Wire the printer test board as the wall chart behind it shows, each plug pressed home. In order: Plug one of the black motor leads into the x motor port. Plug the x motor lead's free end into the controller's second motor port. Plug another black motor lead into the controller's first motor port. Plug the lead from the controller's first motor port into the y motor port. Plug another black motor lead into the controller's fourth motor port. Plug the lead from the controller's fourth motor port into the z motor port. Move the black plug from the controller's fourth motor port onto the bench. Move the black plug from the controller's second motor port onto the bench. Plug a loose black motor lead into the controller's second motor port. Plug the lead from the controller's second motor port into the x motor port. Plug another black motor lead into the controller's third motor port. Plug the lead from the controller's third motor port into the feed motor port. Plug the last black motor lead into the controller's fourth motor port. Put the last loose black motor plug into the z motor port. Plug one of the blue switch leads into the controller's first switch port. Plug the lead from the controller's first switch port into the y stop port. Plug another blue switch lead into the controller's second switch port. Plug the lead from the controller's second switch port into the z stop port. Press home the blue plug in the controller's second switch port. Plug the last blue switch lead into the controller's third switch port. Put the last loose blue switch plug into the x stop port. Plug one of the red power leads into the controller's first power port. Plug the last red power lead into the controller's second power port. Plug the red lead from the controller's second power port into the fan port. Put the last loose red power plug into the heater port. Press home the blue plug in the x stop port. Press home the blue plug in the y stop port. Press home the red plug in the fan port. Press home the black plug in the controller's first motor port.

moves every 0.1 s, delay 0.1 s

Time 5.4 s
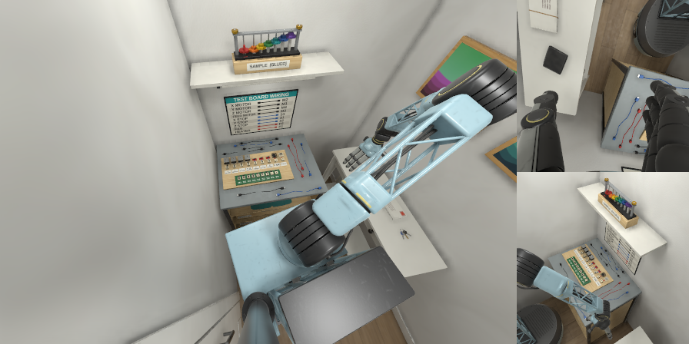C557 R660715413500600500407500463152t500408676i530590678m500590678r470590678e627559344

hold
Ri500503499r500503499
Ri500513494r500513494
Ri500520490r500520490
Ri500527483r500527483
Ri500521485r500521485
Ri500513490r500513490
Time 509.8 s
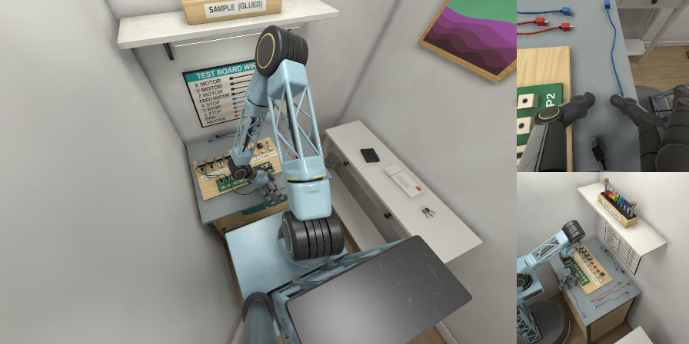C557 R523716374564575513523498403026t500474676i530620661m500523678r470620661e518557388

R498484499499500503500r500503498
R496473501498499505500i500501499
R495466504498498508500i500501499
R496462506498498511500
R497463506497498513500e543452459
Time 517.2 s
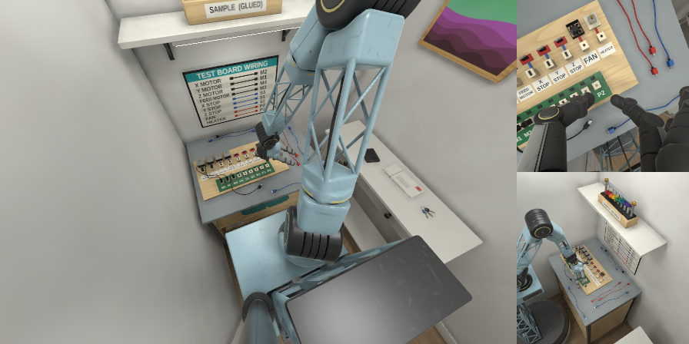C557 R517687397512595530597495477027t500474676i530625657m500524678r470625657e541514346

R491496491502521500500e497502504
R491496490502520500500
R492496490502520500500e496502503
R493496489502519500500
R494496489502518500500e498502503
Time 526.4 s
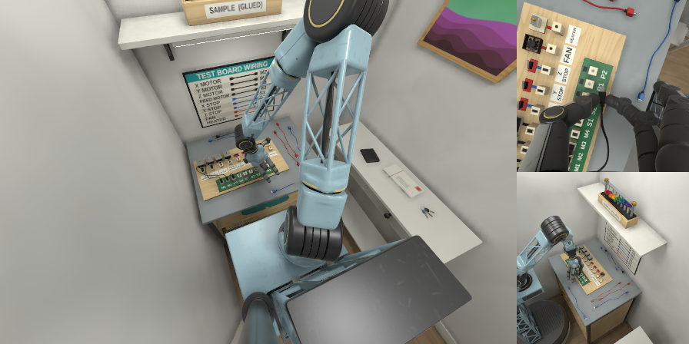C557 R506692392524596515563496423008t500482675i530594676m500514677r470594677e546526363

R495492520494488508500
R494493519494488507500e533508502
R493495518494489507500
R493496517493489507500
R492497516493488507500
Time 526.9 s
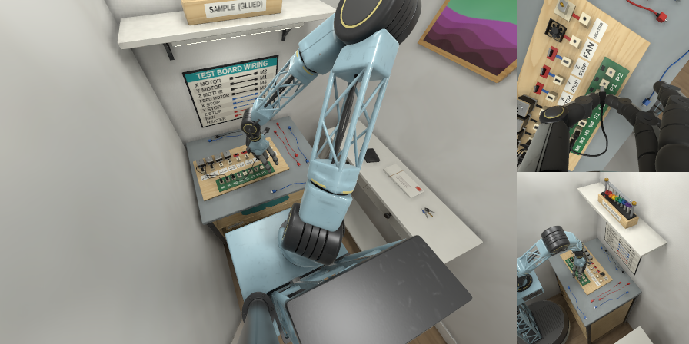C557 R503688401510599507578496438008t500483675i530594676m500514677r470594676e562530364

R491499514493487506500
R490500512494487504500
R488501511494487503500
R486501510494487503500
R488501509495488503500
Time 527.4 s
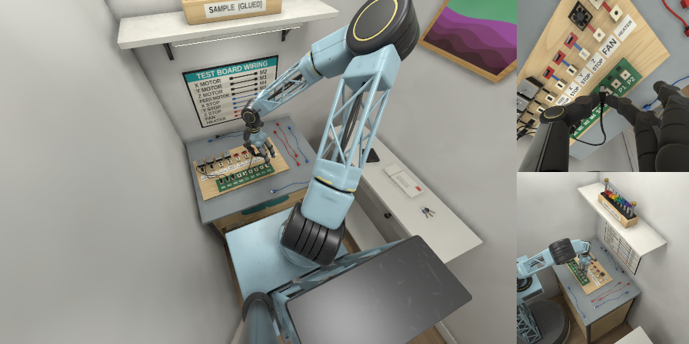C557 R497688407502600496591496458008t500483675i530594676m500514677r470594676e572541372

R490500507496490503500
R492499504497493502500
R493499503498496501500
R497500502499498501500t500510496i500499501m500483493
Rt500505498m500490496r500499500
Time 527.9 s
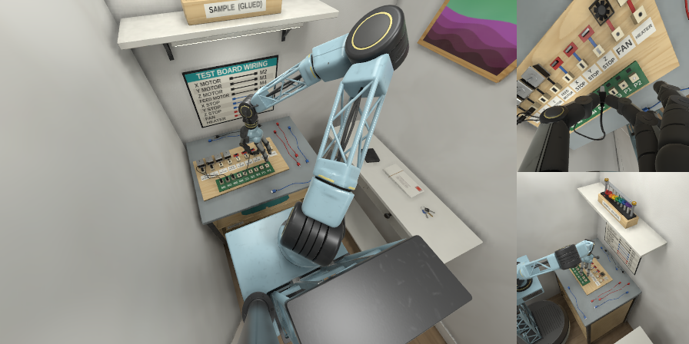C557 R493688409500600491595497470008t500483675i530594676m500514677r470594676e575547377

R500500500
R500500499500500500500t500506498r500501500
R499500500i500501500r500501500
R497500502498497500500
R494500503497494500500
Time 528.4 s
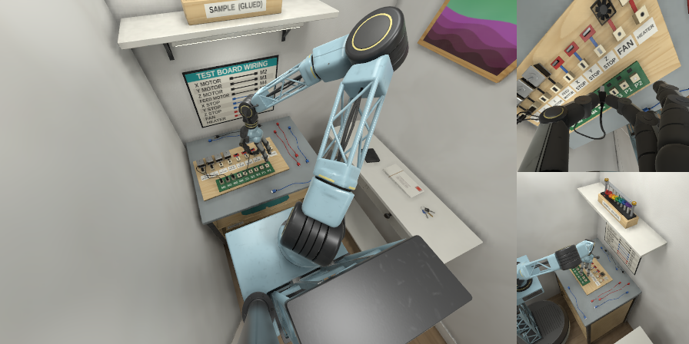C557 R492688410500600490596497471009t500482675i530595677m500514677r470594676e575548377

R489502505495491500500
R486502506494488501500
R484503506493487501500
R484504505493486501500t500508497m500488495
R483504504493487500500t500510497m500485494
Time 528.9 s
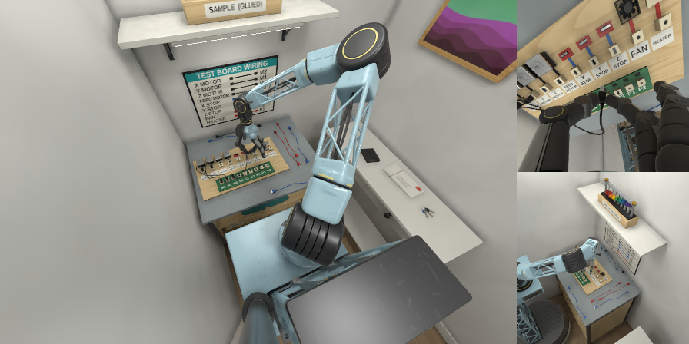C557 R486689412501598481599496489009t500482675i530595677m500514677r470594676e574556384

R483504504493487500500t500512496m500483493
R481503504491488499500t500513495m500480491
R480503503490489498500t500514494m500477489
R478503503490489498500t500515494m500476489
R478504503490489498500
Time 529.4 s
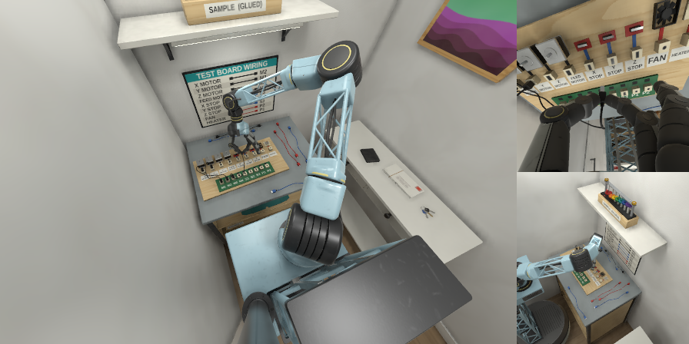C557 R476691414510593465599495514008t500483675i530595677m500514677r470594677e563572395

R478505502490489498500t500513494m500479490
R477506501489489498500t500512495i500499500m500482492
R476506501489489498500t500510496m500484493
R476508501490489497500t500512495m500481491
R476513500491491497500t500510496m500483493
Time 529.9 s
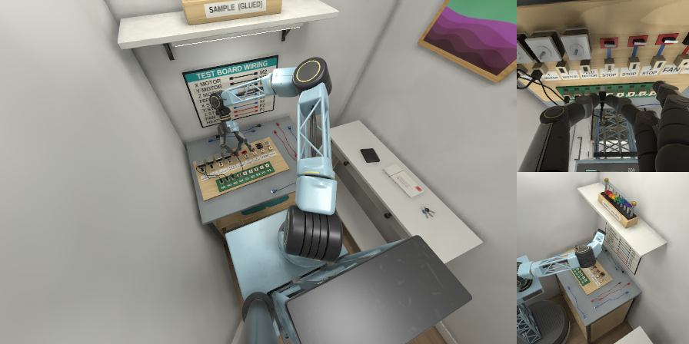C557 R466693414520586452595496532008t500483675i530594677m500514677r470594677e549584402

R478517498492494497500t500512495m500481491
R484517498494497497500t500513494m500479490
R489513498496498498500t500508497m500486494r500499500
R494507499t500505498m500490496
hold
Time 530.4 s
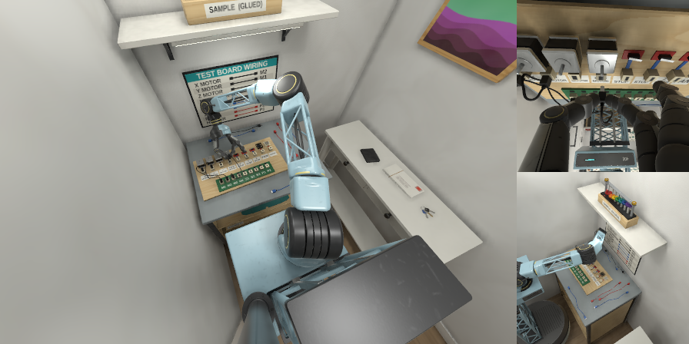C557 R457700413528579445591496541008t500482675i530594677m500514677r470593677e533597406

Rt500506498r500501500
hold
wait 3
R500499500
hold
hold
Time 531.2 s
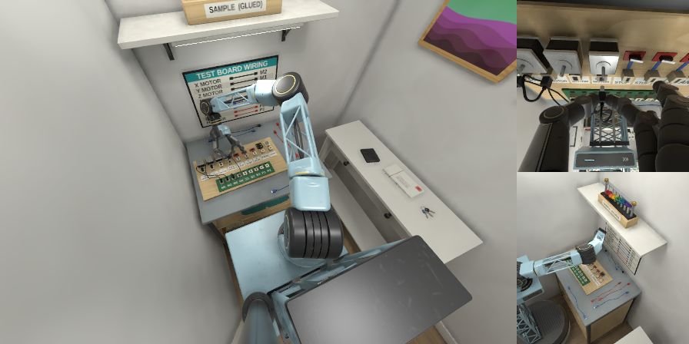C557 R457700413528579445591496541009t500482675i530594677m500514677r470594677e533598406

hold
R500504500498502500500
R501508500496504500500
R501510500
R500509499
hold
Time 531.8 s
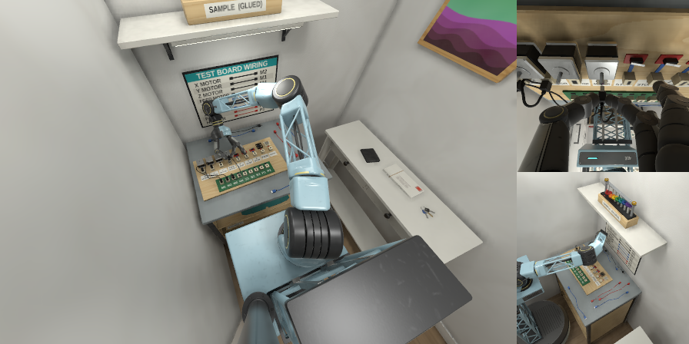C557 R457703413526577441593498537009t500482675i530594677m500514677r470594677e533601407

hold
hold
hold
hold
R500501501501500501500
R501502502502500502500
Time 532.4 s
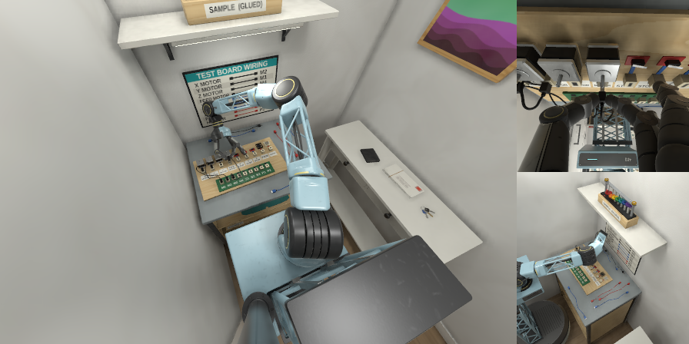C557 R457704413526577441593498537009t500482675i530594677m500514677r470594677e533602407

hold
R500501500
R500502500
R500503500
R501503500
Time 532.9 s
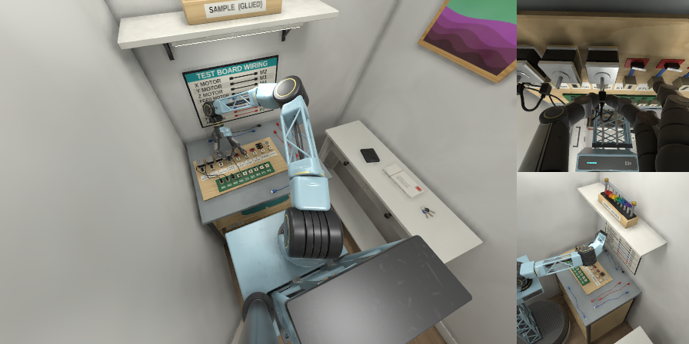C557 R457705414524578443593498538009t500482675i530594677m500514677r470594677e534602407

R500503501
hold
R500502500
Rt500508497i500501500m500489495
Rt500509496m500486494
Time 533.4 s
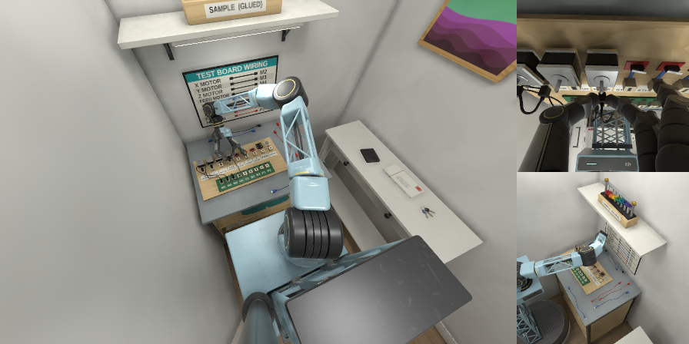C557 R457706414524578443593499537009t500482675i530594677m500514677r470594677e534603407

Rt500511496m500484493
Rt500512495m500482492
Rt500515494m500478490
R500501499501500500500m500477489
R501500498503500501500t500515494
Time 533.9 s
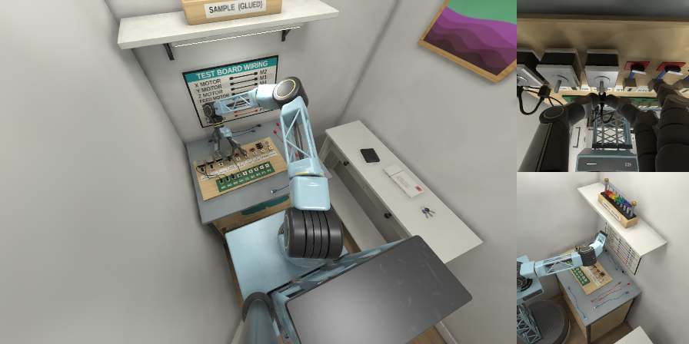C557 R457706414524578443593499537008t500482675i530595677m500514677r470594677e534603407

R501501497
R500501498
R500503499t500513495m500479491
R500503499t500515494m500477489
hold
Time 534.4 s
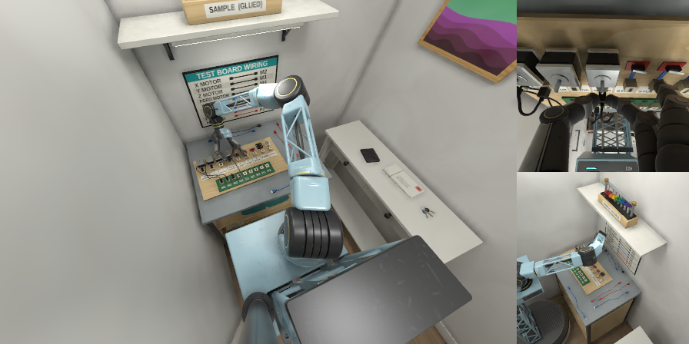C557 R457707413524580445593498538008t500482675i530595677m500514677r470594677e535601407

R500502499
hold
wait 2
R500500499t500508497m500488495
R500499499t500499500m500499500
Rm500501500
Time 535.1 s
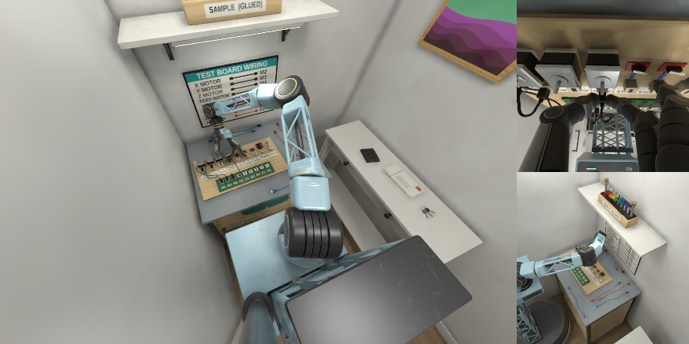C557 R457707413524580445593498538009t500482675i530595677m500514677r470594677e535601407

R500499498501499501500
R500500497502498502500t500499500
R501500496503498503500m500500499
R501501498504499503500t500498500m500501500
R501501498503499502500m500501500
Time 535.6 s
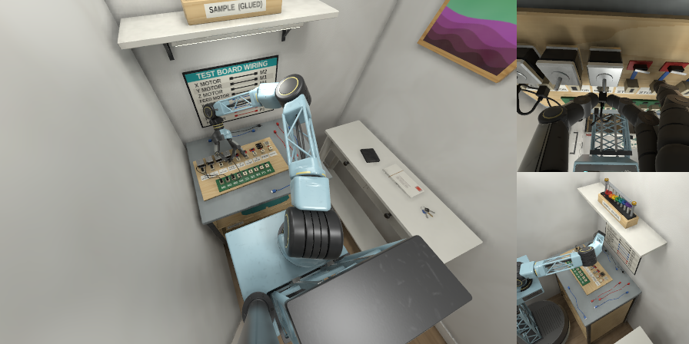C557 R457707412523582447592500539013t500480675i530595677m500516677r470594677e536600407

hold
Ri500505497m500501500r500506497
hold
Ri500506497m500501500r500506497
Ri500514492m500502501r500514492
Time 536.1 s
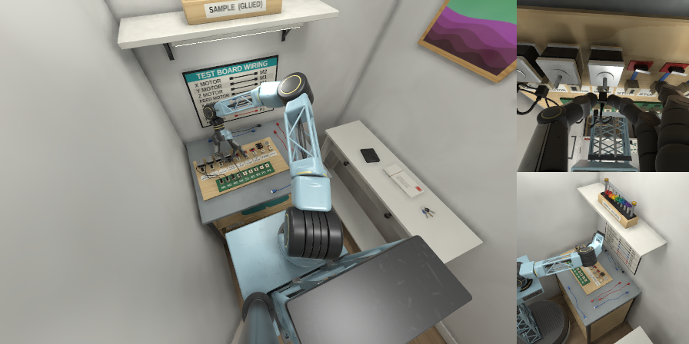C557 R457707412522584450592500540015t500479675i530598675m500517677r470598675e538599407

Rt500499500i500519488r500516490
Rt500501501i500521485m500501501r500521485
Rt500504500m500496500
R501500500t500504500r500509493
Rt500505500m500495500
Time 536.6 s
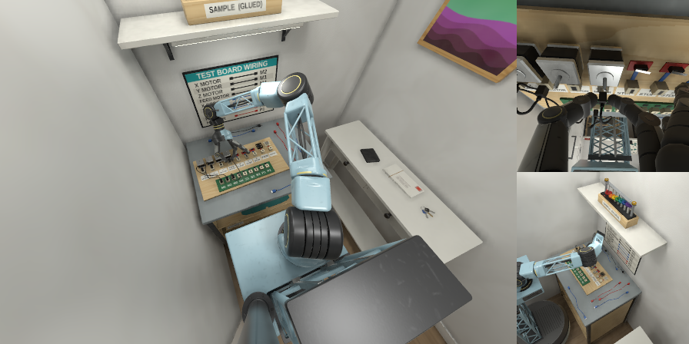C557 R457707412522584450592500540015t500480676i530622659m500518678r470621660e538599407

Rt500501500m500499500
Rt500508497i500497502m500487495r500498502
Rt500517492i500493506m500474487r500494505
Rt500523488i500492506m500465480r500491508
R500499500i500492506m500467481r500492506
